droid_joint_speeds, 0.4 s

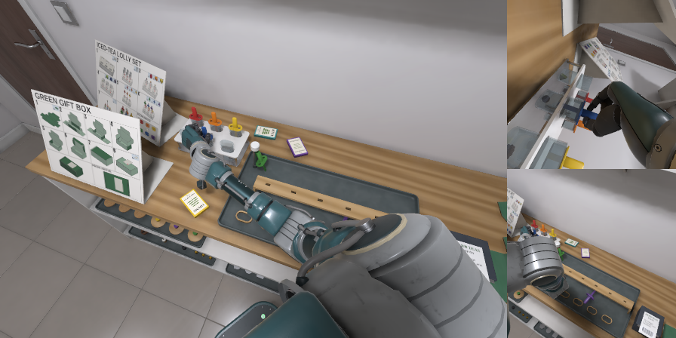R joints 20 12 -20 81 -36 -38 -18, 691 -220 999, 55 -74 -39, 81 59 4, 5, tips 16 31 124, 16 58 125, 7 45 62, -10 43 56, -22 42 51. Torso joints 878. Base. Head -34 54. Camera 114 -44 1589, 48 -33 -82, -57 -82 0

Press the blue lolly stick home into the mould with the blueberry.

[-0.01, 0.00, 0.00, 0.00, 0.00, 0.01, 0.00, 1.00, -0.004, -0.031, 0.010, -0.005, 0.029, 0.013, 0.000, 0.000, 0.000, 0.000, 0.000, 0.000, 0.000, 0.000, 0.000, 0.000, 0.000, 0.000, 0.000, 0.00, 0.00]
